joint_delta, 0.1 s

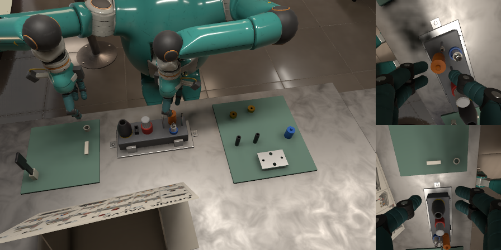R joints 118 87 -56 105 113 -112 -127, 446 -292 206, 0 1 -100, -100 1 0, 48, tips 0 -33 146, 12 32 146, -12 32 147. L joints 136 39 -79 94 -66 91 61, 434 -40 135, -3 0 -100, 91 -41 -3, 29, tips 0 23 145, 12 -22 146, -12 -22 147. Torso joints 379. Base. Camera 979 -81 821, -56 9 -82, 16 99 1

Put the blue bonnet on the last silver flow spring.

R500499500500500500501501t500500500i500499500m500500500 L504533507508510517497501t500500500i500500500m500500500 B500500500
